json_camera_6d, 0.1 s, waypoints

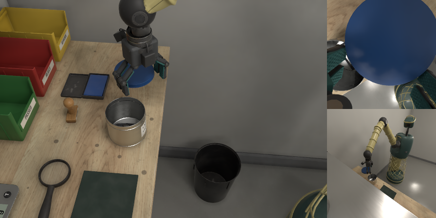R -61 -78 899, -1 66 75, 83 -42 37, 109. Camera 763, 1 -66 -75
{"arm": {"position": [-0.061, -0.078, 0.899], "rotation": [-0.558, -0.629, 0.541, 0.830, -0.417, 0.372], "gripper": 0.109}}

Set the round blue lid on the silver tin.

{"arm": {"position": [-0.070, -0.046, 0.868], "rotation": [-0.560, -0.623, 0.546, 0.829, -0.414, 0.377], "gripper": 0.100}}
